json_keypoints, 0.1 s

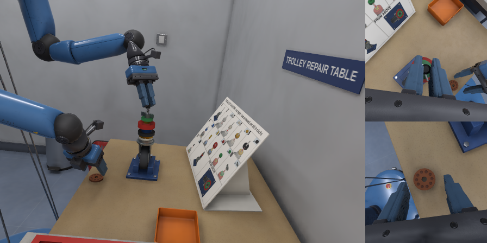R 347 -84 57, 24 52 -82, 91 -42 0, 58. L 511 -33 272, 25 -52 -82, -90 -43 0, 15. Base. Camera 421 -837 499, 24 91 -33, 97 -22 12
{"right": {"points": [317.8, -145.9, 155.2, 311.4, -67.3, 56.7, 381.9, -99.9, 56.8]}, "left": {"points": [481.8, 29.3, 370.8, 495.3, -40.2, 272.4, 527.0, -25.3, 272.4]}, "base": [0.0, 0.0, 0.000]}

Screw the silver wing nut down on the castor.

{"right": {"points": [318.7, -142.4, 154.7, 312.2, -63.9, 56.1, 382.7, -96.4, 56.2]}, "left": {"points": [481.9, 29.3, 370.1, 502.3, -37.0, 271.6, 520.4, -28.5, 271.7]}}
